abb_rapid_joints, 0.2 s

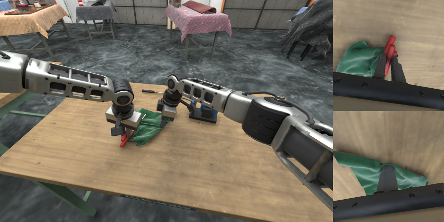R joints 73 -1 -84 43 89 -73 -52, 538 42 866, -6 28 -96, -100 -6 5, 0. L joints 99 31 -124 96 87 -66 52, 464 179 885, 7 15 -99, 21 96 16, 13. Torso joints 446. Base. Camera 122 4 1325, 73 3 -68, 5 -100 0
T_ROB_R: MoveAbsJ [72.7,-0.5,-84.4,43.2,88.7,-73.1,-52.3], vmax, fine, tool0;
T_ROB_R: g_MoveTo 0.0;
T_ROB_L: MoveAbsJ [99.1,30.7,-123.8,96.0,87.5,-66.1,52.5], vmax, fine, tool0;
T_ROB_L: g_MoveTo 13.1;
Set_torso [446.5];
Set_base [0.0,0.0,0.0];

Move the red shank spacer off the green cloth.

T_ROB_R: MoveAbsJ [72.2,-1.1,-84.6,41.9,88.6,-72.8,-53.1], vmax, fine, tool0;
T_ROB_R: g_MoveTo 0.4;
T_ROB_L: MoveAbsJ [99.1,31.1,-123.9,95.9,87.5,-66.1,52.1], vmax, fine, tool0;
T_ROB_L: g_MoveTo 6.4;
Set_base [-0.1,0.1,0.0];
